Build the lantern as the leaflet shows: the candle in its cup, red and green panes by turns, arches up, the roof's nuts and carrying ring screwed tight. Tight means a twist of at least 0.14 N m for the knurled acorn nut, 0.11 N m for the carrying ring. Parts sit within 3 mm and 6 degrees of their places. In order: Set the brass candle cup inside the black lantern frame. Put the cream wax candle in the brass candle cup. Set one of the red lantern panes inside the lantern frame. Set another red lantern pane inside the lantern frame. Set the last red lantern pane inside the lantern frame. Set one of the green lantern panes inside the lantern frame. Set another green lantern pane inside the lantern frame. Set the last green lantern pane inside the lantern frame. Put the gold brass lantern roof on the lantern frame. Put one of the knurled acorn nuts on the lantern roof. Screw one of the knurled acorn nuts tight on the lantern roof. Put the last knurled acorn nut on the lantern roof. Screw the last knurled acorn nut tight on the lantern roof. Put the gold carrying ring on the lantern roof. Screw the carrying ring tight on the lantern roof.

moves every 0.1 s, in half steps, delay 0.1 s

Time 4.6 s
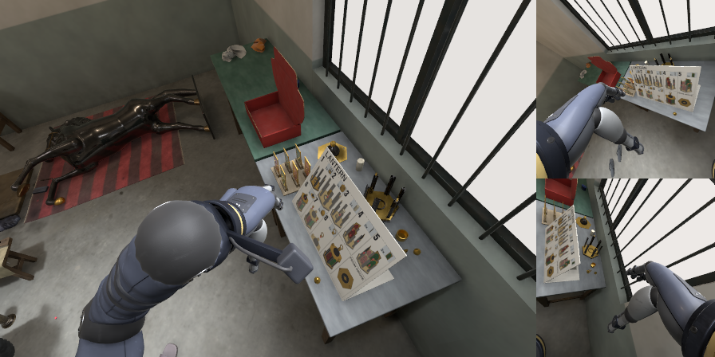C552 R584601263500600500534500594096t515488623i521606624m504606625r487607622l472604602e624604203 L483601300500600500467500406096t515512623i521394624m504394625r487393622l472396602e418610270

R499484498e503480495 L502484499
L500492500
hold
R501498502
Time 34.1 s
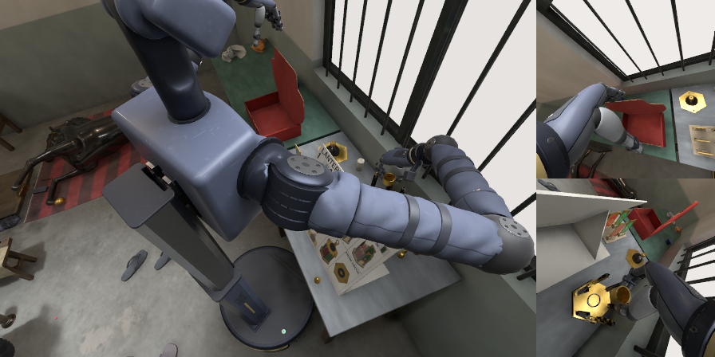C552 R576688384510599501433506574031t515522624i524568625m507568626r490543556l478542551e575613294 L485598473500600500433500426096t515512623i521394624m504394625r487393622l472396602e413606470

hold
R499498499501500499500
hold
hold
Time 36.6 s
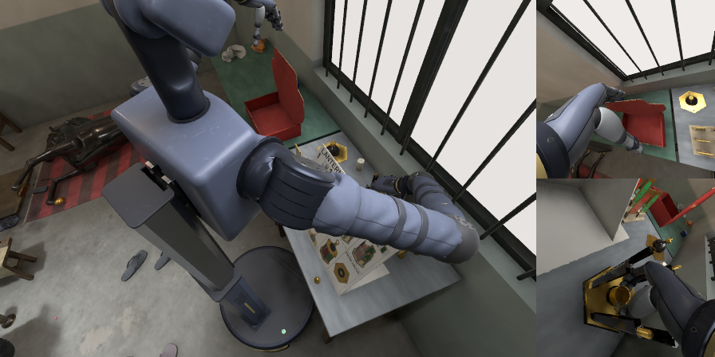C552 R576724383511599501433506574030t517522625i524568625m506567625r490543556l478542551e569631304 L485598473500600500433500426096t515512623i521394624m504394625r487393622l472396602e413606470

R499508501
Rt500517496m500493498
hold
hold
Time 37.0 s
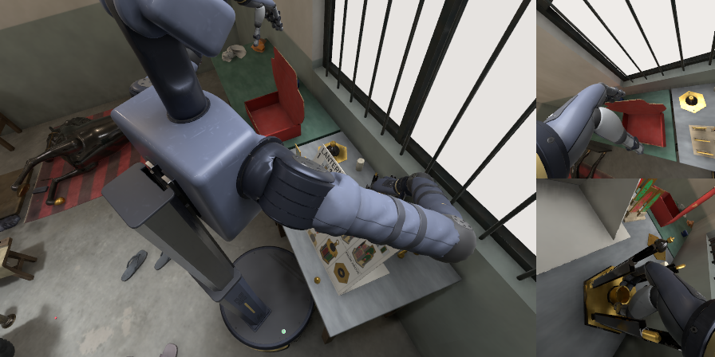C552 R576726384511599501433506574030t517522625i524568625m506567625r490543556l478542551e569633305 L485598473500600500433500426096t515512623i521394624m504394625r487393622l472396602e413606470

Rt500509498i499495499m500497499
Rt501500500i500499500m500499500
Rt501499500i500502500m500501500
Rt501498500i500503500m500503500
Rt500497500i500504500m500504500
Rt500497500i500504500m500504500
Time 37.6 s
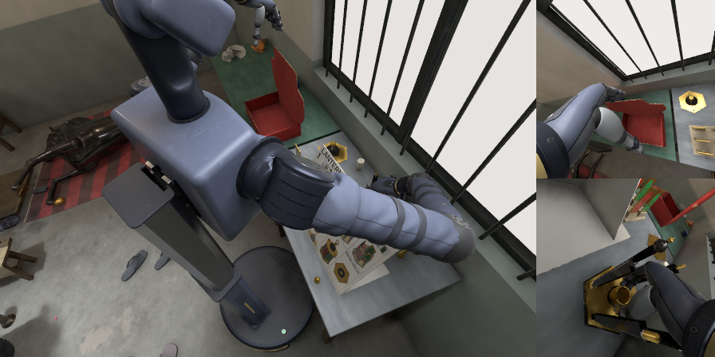C552 R576726383511599501433506574035t517520625i524570625m506569626r490543556l478542551e569633305 L485598473500600500433500426096t515512623i521394624m504394625r487393622l472396602e413606470

R500498500t500498500m500505500r500499502l500499501
R500496500t499500500l501498503
R500482500t499501500r500498506l500498505
R500462500r500499504
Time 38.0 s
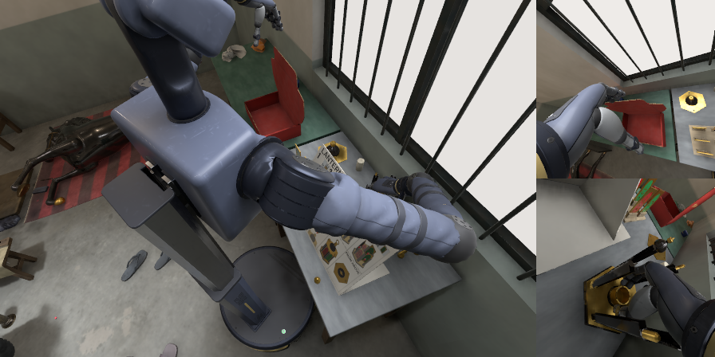C552 R576725383511599501433506574042t516517625i524574625m506575626r490542558l479540553e569632305 L485598473500600500433500426096t515512623i521394624m504394625r487393622l472396602e413606470

R503438500t499501500
R503420500r500500502l501500502e520452475
R501410499
R501408499r500500502l500500502
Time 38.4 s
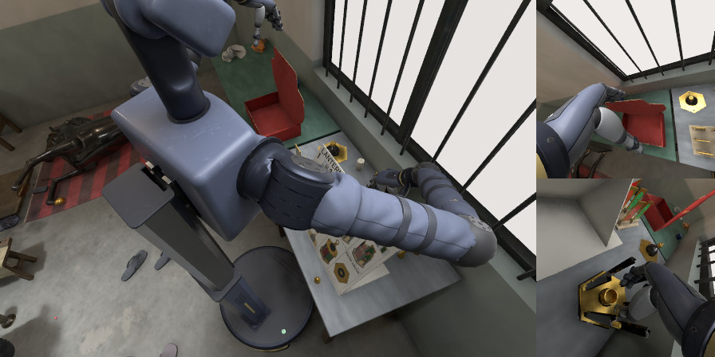C552 R577711383511599502433507574041t515518625i524574625m506575626r490541563l479539557e572626301 L485598473500600500433500426096t515512623i521394624m504394625r487393622l472396602e413606470

R501422499r500500502l500500502
R500440500t500497500i500504500m500503500r500500502
R497462506
R495476520500502500500r500499501
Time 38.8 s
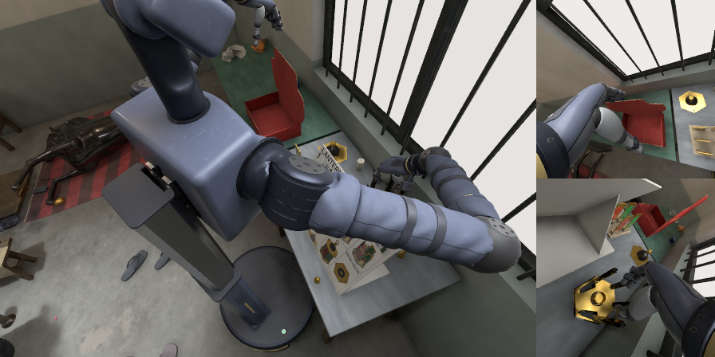C552 R577696383511599502433507574044t515517625i524576625m506577626r490541565l479539559e574618295 L485598473500600500433500426096t515512623i521394624m504394625r487393622l472396602e413606470

R491486546500504500500
R488488573500506500500e509506559
R485492591500508500500e508506577
R484496601500508500500
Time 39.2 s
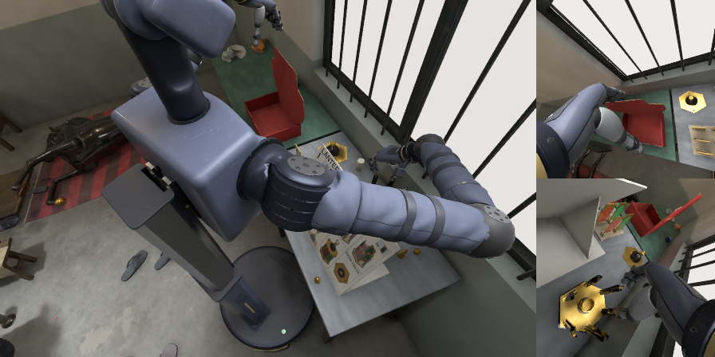C552 R575693395511599501435507576047t515516625i524578625m506578626r490540566l479539559e575618302 L485598473500600500433500426096t515512623i521394624m504394625r487393622l472396602e413606470

R484500604500510500500
R482508603500510500500
R482522600500510500500
R482538591500508500500
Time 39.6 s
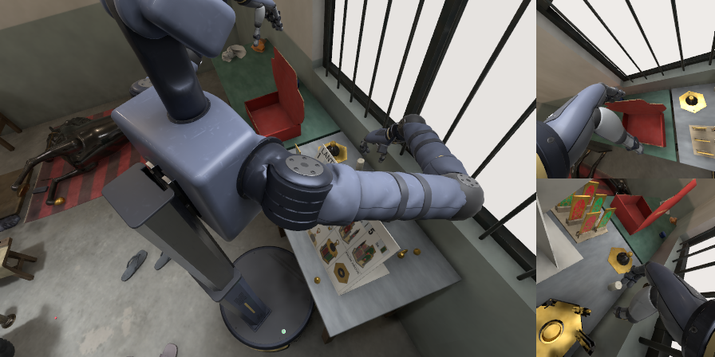C552 R571694417511599500441507580047t515516625i524578625m506578626r490540566l479539559e574621321 L485598473500600500433500426096t515512623i521394624m504394625r487393622l472396602e413606470

R485558573501506499500
R490572550
R496566526501502499500
R498548509
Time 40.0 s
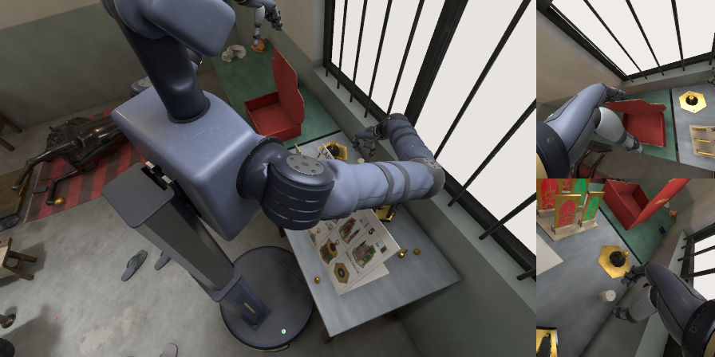C552 R568706431510599499444507582047t515516625i524578625m506578626r490540566l479539559e567628339 L485598473500600500433500426096t515512623i521394624m504394625r487393622l472396602e413606470

R500526500
hold
hold
hold
R500516500
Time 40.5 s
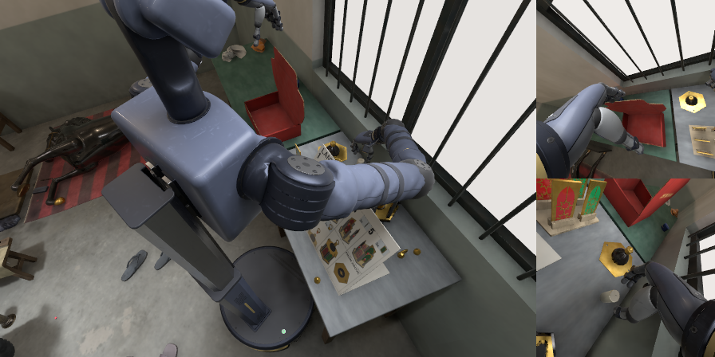C552 R568711431511599499444507583047t515516625i524578625m506578626r490540566l479539559e564632342 L485598473500600500433500426096t515512623i521394624m504394625r487393622l472396602e413606470

R499532501e487510515
R499538501
R500536500
R500534500
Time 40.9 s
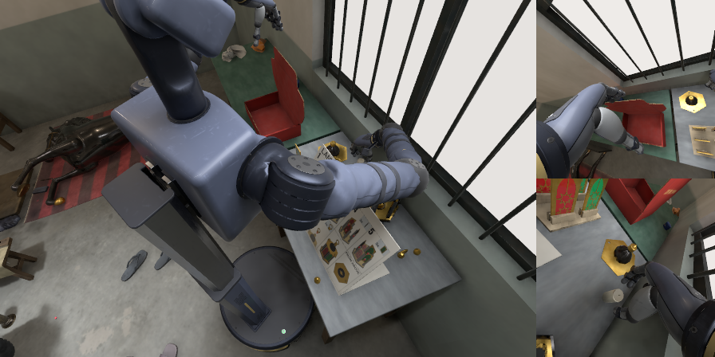C552 R568716432511599499444507583047t515516625i524578625m506578626r490540566l479539559e561634344 L485598473500600500433500426096t515512623i521394624m504394625r487393622l472396602e413606470

R500530500t500505500i500496500m500495500
R500520500t500506500i500495500m500494500
R500508500t500506500i500495500m500494500
Rt500505500i500495500m500494500
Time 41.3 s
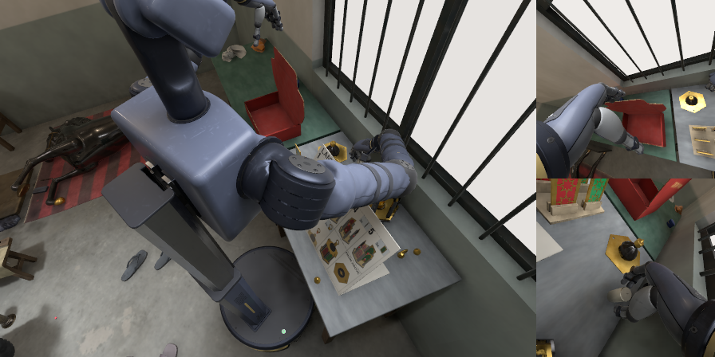C552 R568722432511599499444507583040t515519625i524575625m506574626r490540566l479539559e558637347 L485598473500600500433500426096t515512623i521394624m504394625r487393622l472396602e413606470

Rt500504500i500495500m500494500
Rt500505500i500495500m500494500
Rt500505500i500495500m500494500
Rt500505500i500495500m500494500
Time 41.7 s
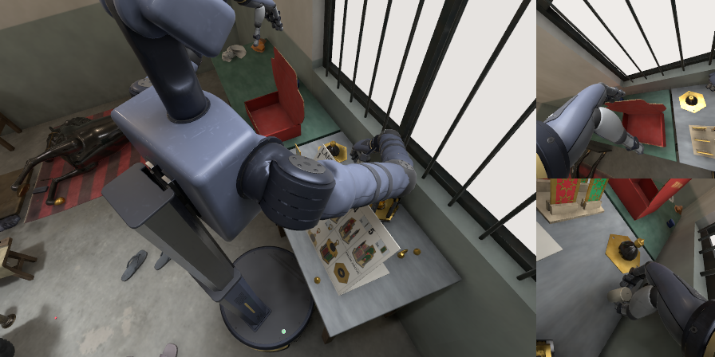C552 R568723432511599500444507583028t515525625i524569625m506567626r490540566l479539559e558637347 L485598473500600500433500426096t515512623i521394624m504394625r487393622l472396602e413606470

Rt499500499i500495500m500499499
Rt500503499i500499500m500498499
Rt500509498i499498499m500496498
Rt501515497i499496499m500493498r500500497l500500497
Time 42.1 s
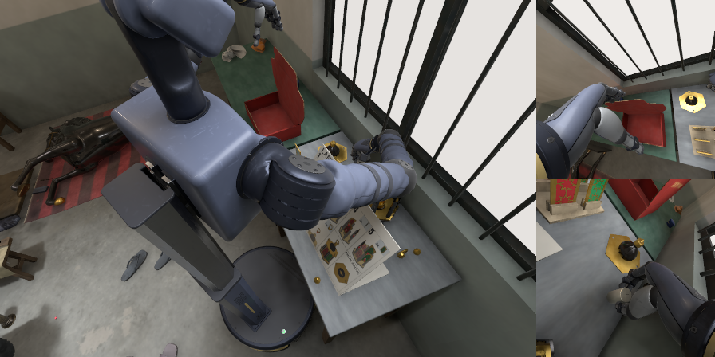C552 R568722432511599500444507583025t515525625i524565626m506565626r490540566l479539559e558637347 L485598473500600500433500426096t515512623i521394624m504394625r487393622l472396602e413606470

Rt501517496i499494498m499491497l501500497
R500498500i499493498r500500497
R499482499r500500497l501501498
R499460499499498499500l500500498
